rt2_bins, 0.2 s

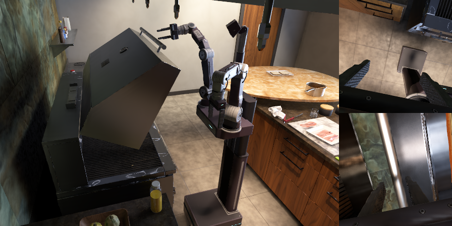R 390 -424 1762, 99 0 -14, -14 0 -99, 45. L 262 331 1407, 0 0 -100, 0 -100 0, 110. Camera 855 1370 2082, -26 -84 -47, -96 29 1

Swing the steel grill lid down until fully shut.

0 142 128 126 128 128 128 157 128 128 128 128 128 128 0
